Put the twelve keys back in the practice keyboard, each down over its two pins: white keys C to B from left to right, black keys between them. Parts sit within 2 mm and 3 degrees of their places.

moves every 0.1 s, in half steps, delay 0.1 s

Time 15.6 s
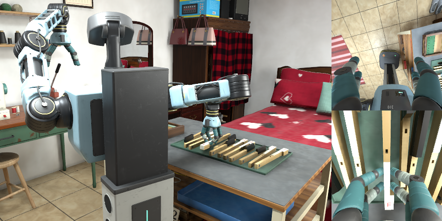C514 R558621597500600500575499434007t519489630i519512631m481512631r481489630e569543525 L385525578500600500583500556111t519566631i519434631m481434631r481566631e382507511

R445410523
R430424532500502500500
R418440538
R408456541e507504575
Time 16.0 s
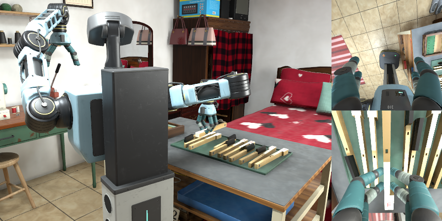C514 R551606601501600500575499433007t519489630i519512631m481512631r481489630e569542527 L385525578500600501583500556111t519566631i519434631m481434631r481566631e382507511

R402470544499502502500
R399478544
R399484544502502501500
R399486544502502501500
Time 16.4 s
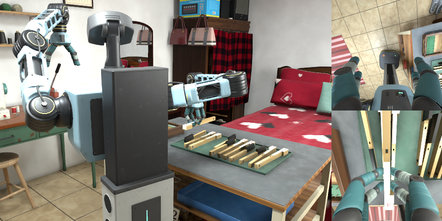C514 R534600609501600499574499432007t519489630i519512631m481512631r481489630e570542544 L385525578500600501583500556111t519566631i519434631m481434631r481566631e382506511

R397488543502502501500
R397488543502502501500
R400490543502502501500
R400492543502502501500
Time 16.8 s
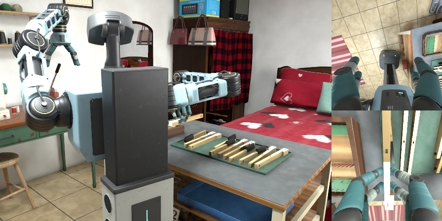C514 R519598616501600499573499432007t519489630i519512631m481512631r481489630e568545557 L385525578500600501583500556111t519566631i519434631m481434631r481566631e382506511

R400494543
R400494543502502501500
R403496542
R417496535
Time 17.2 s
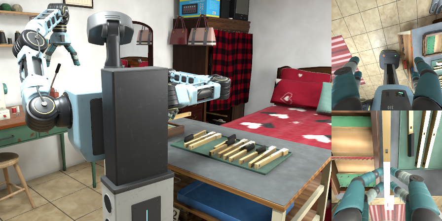C514 R501597624500600499572499431007t519489630i519512631m481512631r481489630e557554578 L385525578500600501583500556111t519566631i519434631m481434631r481566631e382506511

R433498527
R459496513
R479498505
hold
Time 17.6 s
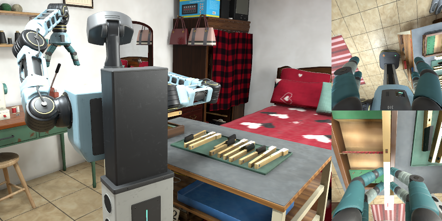C514 R490597629500600499572499431007t519489630i519512631m481512631r481489630e551558585 L385525579500600500583500556111t519566631i519434631m481434631r481566631e382506511

R499498497
hold
hold
R492504502501502498500
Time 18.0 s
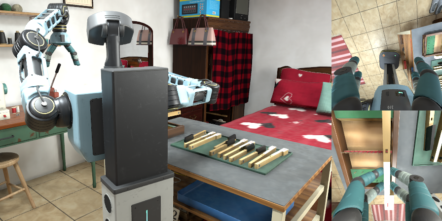C514 R490597629500600500572500431007t519489630i519512631m481512631r481489630e551558585 L385525578500600501583500556111t519566631i519434631m481434631r481566631e382506511

R484510509
R471516517
R462522523500500500500
R456524525
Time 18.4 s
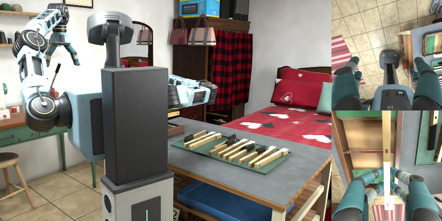C514 R486600632500600499571499430007t519489630i519512631m481512631r481489630e547560588 L385525578500600501583500556111t519566631i519434631m481434631r481566631e382506511

R455524527
R456524525
R459524525e460512526
R464522521
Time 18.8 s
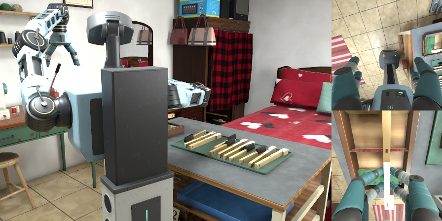C514 R480604636500600499571499430007t519489630i519512631m481512631r481489630e542563592 L385525578500600501583500556111t519566631i519434631m481434631r481566631e382506511

R469518517
R479510510
hold
hold
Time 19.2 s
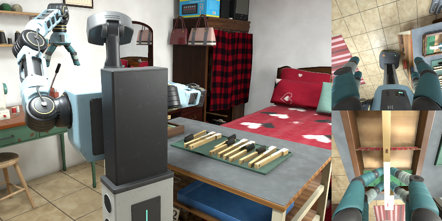C514 R475607639500600499571499430007t519489630i519512631m481512631r481489630e537564595 L385525578500600501583500556111t519566631i519434631m481434631r481566631e382506511

hold
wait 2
R499506497
R501514498503500499500
R501520498
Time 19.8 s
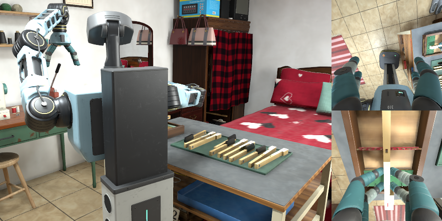C514 R475607639500600500571500430007t519489630i519512631m481512631r481489630e537564595 L385525578500600501583500556111t519566631i519434631m481434631r481566631e382506511

R501520498
R499514497
hold
hold
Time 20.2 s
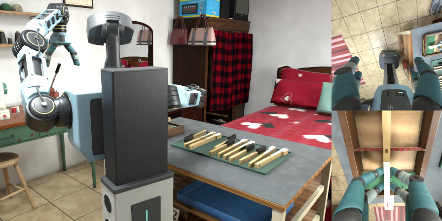C514 R475611639500600500571500430007t519489630i519512631m481512631r481489630e537565595 L385525578500600500583500556111t519566631i519434631m481434631r481566631e382506511

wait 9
R499500497501498498500
R502502497
R501504496
R501504496500500500500
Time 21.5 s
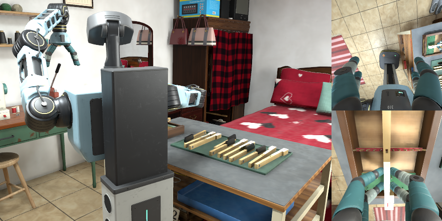C514 R475611639501600501572500431007t519489630i519512631m481512631r481489630e537565595 L385525578500600500583500556111t519566631i519434631m481434631r481566631e382506511

R499504497
R501504498
R501504498
R501506498
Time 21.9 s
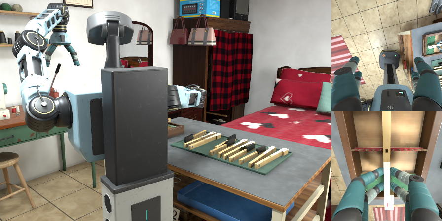C514 R476612639501600500572500430007t519489630i519512631m481512631r481489630e537566595 L385525578500600500583500556111t519566631i519434631m481434631r481566631e382506511

R499506497
R499506497
R499506497
R501506496
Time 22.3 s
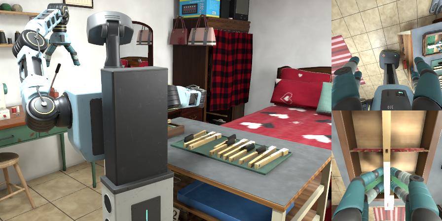C514 R476614639501600501572500430007t519489630i519512631m481512631r481489630e538566595 L385525578500600500583500556111t519566631i519434631m481434631r481566631e382506511

R501506496
hold
hold
hold
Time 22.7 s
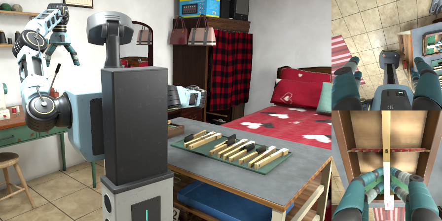C514 R476615639501600501572500431007t519489630i519512631m481512631r481489630e538566595 L385525578500600500583500556111t519566631i519434631m481434631r481566631e382506511

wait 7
R498498499500502500500
R497500498
hold
R497500498
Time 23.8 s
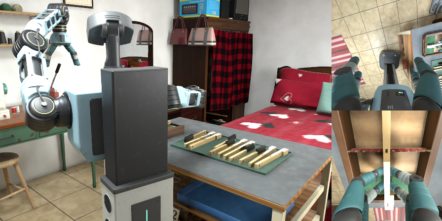C514 R475615639501600500571500430007t519489630i519512631m481512631r481489630e537566595 L385525578500600500583500556111t519566631i519434631m481434631r481566631e382506511

hold
R499500497t500510496m500481491
R499500497
R499502497
R499502497
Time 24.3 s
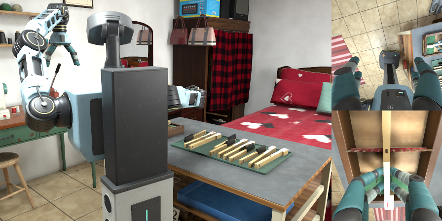C514 R475616639500600500571500430007t519489630i519512631m481512631r481489630e537566595 L385525578500600500583500556111t519566631i519434631m481434631r481566631e382506511

R499504497
hold
R498504499
R498504499
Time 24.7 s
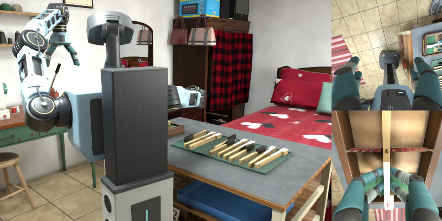C514 R475616639500600500571500430007t519489630i519512631m481512631r481489630e537567595 L385525578500600501583500556111t519566631i519434631m481434631r481566631e382506511

R498506499
R499498497
hold
hold
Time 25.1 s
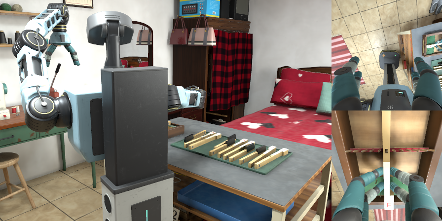C514 R475617639500600500571500430007t519489630i519512630m481511630r481489630e537567595 L385525578500600501583500556111t519566631i519434631m481434631r481566631e382506511

hold
R498498499
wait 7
R500500500t500508497i500486493m500486493r500513494
Rt500503499i500495498m500495498r500504498
Rt500499500i500501500m500501500r500499500
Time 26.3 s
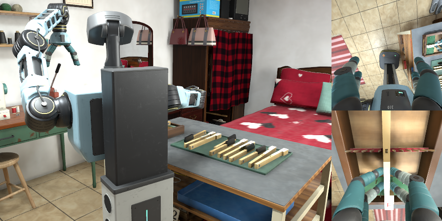C514 R475617639501600500571500430007t519489630i519512631m481512630r481489630e537567595 L385525578500600501583500556111t519566631i519434631m481434631r481566631e382506511

Rt500497500i500503500m500503500r500497500
Rt500497500m500503500
Rr500498500
R499500497
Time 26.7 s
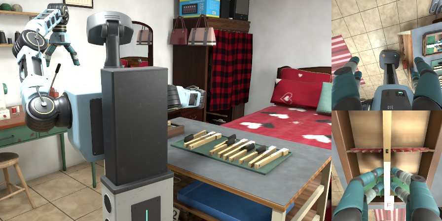C514 R475617640500600500571500430013t519486631i519515631m481513630r481486630e537567595 L385525578500600501583500556111t519566631i519434631m481434631r481566631e382506511

Rm500503501
hold
hold
Rm500504502
hold
Rm500505502
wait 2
Rt500495500i500505500m500511502r500495500
R501498496m500513502
Rm500515502
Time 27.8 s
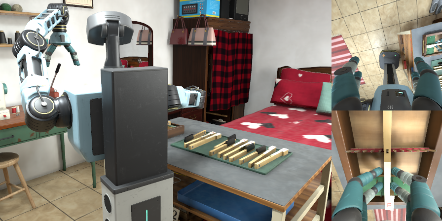C514 R475617640500600500571500430019t519482631i519518631m481514630r481483631e537567595 L385525578500600501583500556111t519566631i519434631m481434631r481566631e382506511

R503496495t500498500m500515502r500497500
R502494497m500506501
R499490497m500497499
R499488497m500494499
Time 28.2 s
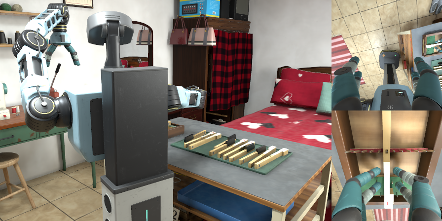C514 R476616639501600500571500430024t519480631i519520631m481527632r481479631e537567595 L385525578500600501583500556111t519566631i519434631m481434631r481566631e382506511

R499484497
R499482497m500497500
R499478497
R499478497
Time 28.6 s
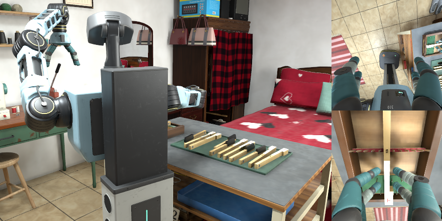C514 R475614639501600500571500430025t519480631i519520631m481521631r481479631e537566595 L385525578500600500583500556111t519566631i519434631m481434631r481566631e382506511

R499478497
hold
R499490497
hold
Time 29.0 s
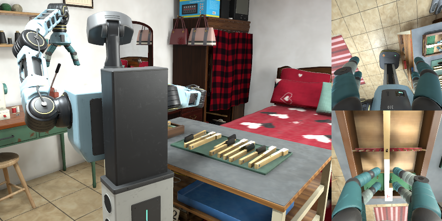C514 R475611639501600500571500430025t519479631i519520631m481521631r481479631e537565595 L385525578500600501583500556111t519566631i519434631m481434631r481566631e382506511

hold
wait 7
R504490501500502500500
R512480504500504500500
R522468508500508500500
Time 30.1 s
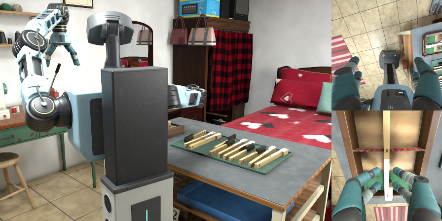C514 R476610640501600500571500430025t519479631i519520631m481521631r481479631e537565595 L385525578500600500583500556111t519566631i519434631m481434631r481566631e382506511

R532462510500512500500
R550466515500522500500
R567472519500530500500
R581480524500538500500
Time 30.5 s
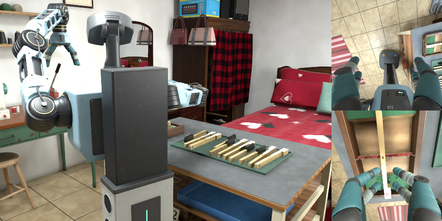C514 R482605642500600500565500424025t519479631i519520631m481521631r481479631e539563594 L385525578500600501583500556111t519566631i519434631m481434631r481566631e382506511

R587486526501542498500t500502500i500498500m500497500r500503500
R589490522501546498500t500503500i500495499m500495499r500505499
R590492518501546498500t500502500i500498500m500498500r500503500
R587494514500548500500t500503499i500494498m500494498r500505498
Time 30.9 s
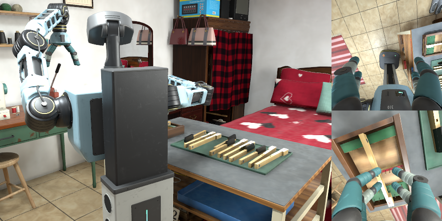C514 R496603646500600500545500411020t519482631i519518630m481518631r481482630e545561590 L385525578500600501583500556111t519566631i519434631m481434631r481566631e382506511

R587494511500548500500t500499500i500501500m500501500r500499500
R586494509500548500500t500503499i500495499m500495499r500505499
R588492507501548498500t500499501i500502501m500502501r500498501
R588490503501548498500
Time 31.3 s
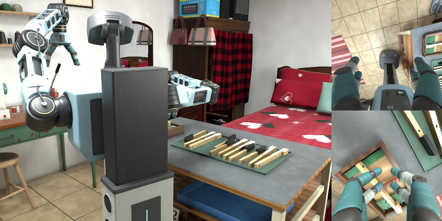C514 R512602649500600500516500401015t519483630i519515630m481515630r481485630e552558584 L385525578500600500583500556111t519566631i519434631m481434631r481566631e382506511

R587490497501548498500m500503501
R583492492500546500500i500502501
R582494486500546500500
R583496482500546500500
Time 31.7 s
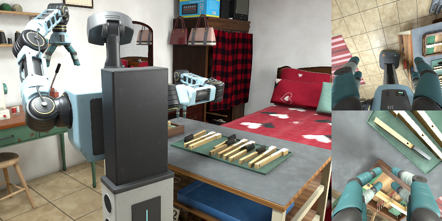C514 R526601648500600500489500401020t519482631i519518631m481517631r481482631e557554578 L385525578500600500583500556111t519566631i519434631m481434631r481566631e382506511

R584498477500548500500
R586498474500548500500
R588498471500548500500
R588498471501548498500
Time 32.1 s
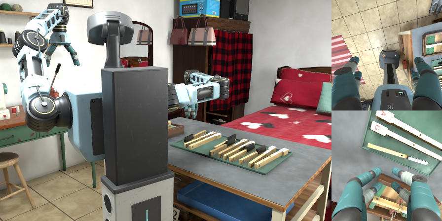C514 R539601646500600500465500406020t519482631i519518631m481517631r481482631e561551573 L385525578500600500583500556111t519566631i519434631m481434631r481566631e382506511

R588498471499548497500e519486462
R588498468498546499500
R589498466500546500500
R590500465500546500500
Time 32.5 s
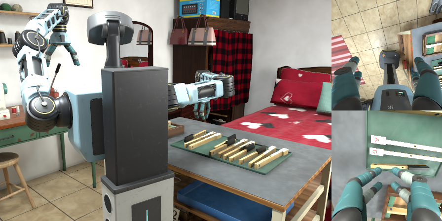C514 R555601640500600500439500421020t519482631i519518631m481517631r481482631e565547564 L385525578500600500583500556111t519566631i519434631m481434631r481566631e382506511

R589500462500548500500
R588498461500548500500
R586498460500548500500
R586496460501548498500
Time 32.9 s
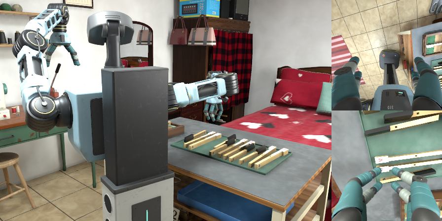C514 R568601635499600500422500438020t519482631i519518631m481517631r481482631e567545559 L385525578500600500583500556111t519566631i519434631m481434631r481566631e382506511

R586496457499548497500
R583496453499548497500e508496471
R582498447500546500500
R579500442500546500500
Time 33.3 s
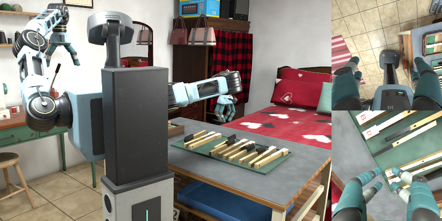C514 R584601628500600500407500464020t519482631i519518631m481517631r481482631e568543552 L385525578500600500583500556111t519566631i519434631m481434631r481566631e382506511

R576502439500546500500
R573502433500548500500
R569502431500548500500
R567502427500548500500
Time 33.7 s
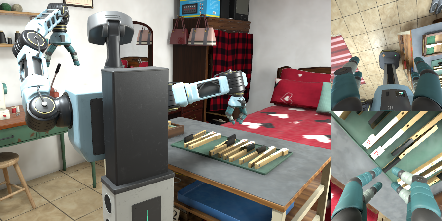C514 R596602617500600500400500491020t519482631i519518631m481517631r481482631e569541546 L385525578500600500583500556111t519566631i519434631m481434631r481566631e382506511

R563504422498548499500e503498456
R562508417498548499500
R561512411501546498500
R561516408500546500500
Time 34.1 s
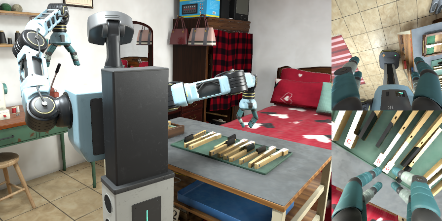C514 R606603606500600500401500515020t519482631i519518631m481517631r481482631e570541540 L385525578500600500583500556111t519566631i519434631m481434631r481566631e382506511

R558516406500546500500
R556516405500548500500e499504453
R554518404498548499500
R551522402498546499500
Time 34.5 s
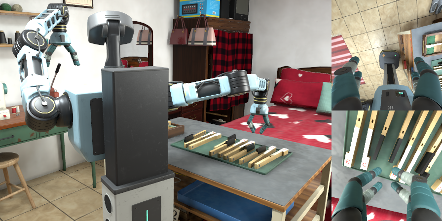C514 R615606592500600501409500541020t519482631i519518631m481517631r481482631e570540532 L385525578500600500583500556111t519566631i519434631m481434631r481566631e382506511

R549528400500544500500
R542534407500540500500
R532538418500534500500e497520466
R522536430500526500500
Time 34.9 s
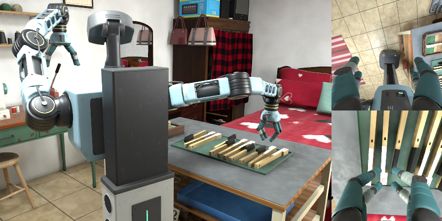C514 R623611576500600501421499562020t519482631i519518631m481517631r481482631e569542524 L385525578500600500583500556111t519566631i519434631m481434631r481566631e382506511

R515534440500520500500
R511526452498514499500
R509520465498510499500
hold
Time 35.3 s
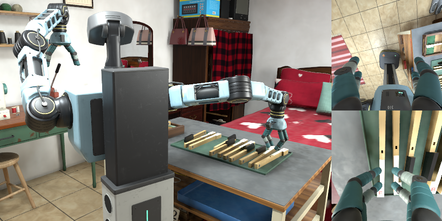C514 R626617566500600500429500571020t519482631i519518631m481517631r481482631e569545519 L385525578500600501583500556111t519566631i519434631m481434631r481566631e382506511

R502504489500504500500
hold
hold
hold
